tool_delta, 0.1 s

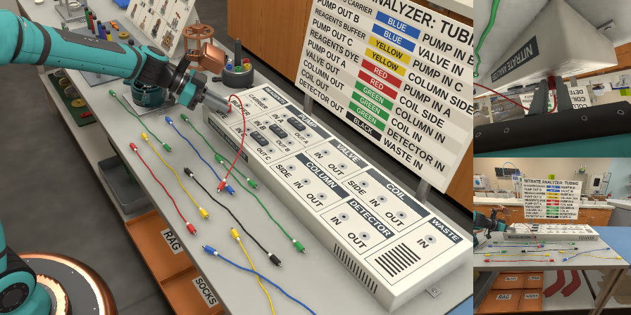R -30 691 1019, 87 49 -9, 10 0 99, 14. Camera 769, 0 65 76, 100 0 0

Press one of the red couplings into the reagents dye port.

R498499498500499500499
